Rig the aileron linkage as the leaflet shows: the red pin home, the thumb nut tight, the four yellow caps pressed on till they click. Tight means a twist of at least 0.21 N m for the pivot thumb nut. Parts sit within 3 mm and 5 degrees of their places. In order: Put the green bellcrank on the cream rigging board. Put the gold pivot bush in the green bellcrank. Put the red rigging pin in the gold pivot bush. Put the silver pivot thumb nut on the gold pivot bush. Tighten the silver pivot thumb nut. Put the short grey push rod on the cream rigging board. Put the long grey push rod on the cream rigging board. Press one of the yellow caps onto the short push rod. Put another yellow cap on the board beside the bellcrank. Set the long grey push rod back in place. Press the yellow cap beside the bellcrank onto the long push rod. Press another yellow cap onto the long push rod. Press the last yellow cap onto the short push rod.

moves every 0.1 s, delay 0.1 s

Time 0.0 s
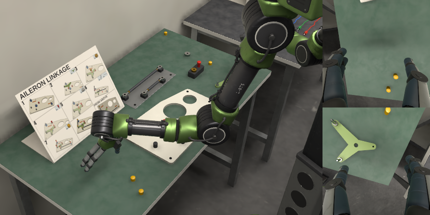C542 R610791666480595524512478597126t500425646i512574647m488574647e650728588 L454791506467594505569520570126t500575645i512426647m488426647e547732490

R501499499 L501499499
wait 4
R501500500
hold
hold
hold
R500499498500501500500t500501500i500499500m500499500
R495499491498506500500t500509500i500491500m500491500
R488500483496513501500t500512500i500488500m500488500
R480504474492526501500t500511499i500489499m500489499
R475509468489537502500t500510499i500490499m500490499
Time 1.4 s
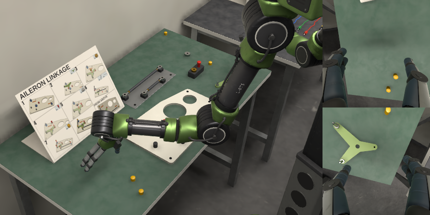C542 R608791664482596523518480596115t500433646i512565647m488565647e650729587 L454791506467594505569520570126t500575645i512426647m488426647e547732490

R474517467486546500500t500511500i500489500m500489500
R477526470484549499500t500512500i500488500m500488500
R483532479484546496500t500512500i500488499m500488499
R489535486485539494500t500512495i500488494m500488494
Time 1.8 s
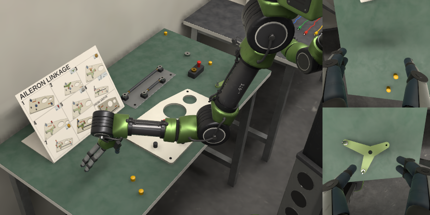C542 R600796654492598515562493578087t500447646i512551647m488551647e650731580 L454791506467594505569520570126t500575645i512426647m488426647e547732490

R495531493490527494500t500510493
R498524497494517496500t500509500i500494500m500494500
R501514499t500502497i500498496m500498496 L501499500
Rt500504499i500496499m500496499
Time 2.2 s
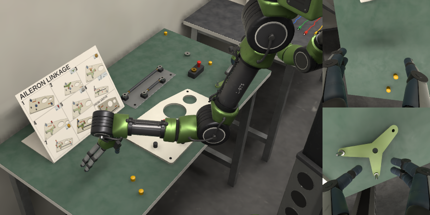C542 R597808650503600502587497550060t500462642i512539643m488539643e648730583 L454791506467594505569520570126t500575645i512426647m488426647e547732490

Rt500512496i500491498m500491498
Rt500500499i500501500m500501500
R501499499500500500500t500504499i500497499m500497499
Rt500494497i500504497m500504497
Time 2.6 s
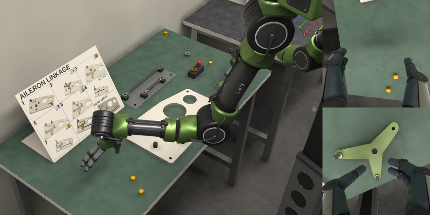C542 R597809650503600502587497549050t500467639i512534640m488534640e648730582 L454791506467594505569520570126t500575645i512426647m488426647e547732490

Rt500500499i500500499m500500499
R501505500t500499493i500500493m500500493
R501515500i500498493m500498493
R501521500t500501493i500498493m500498493
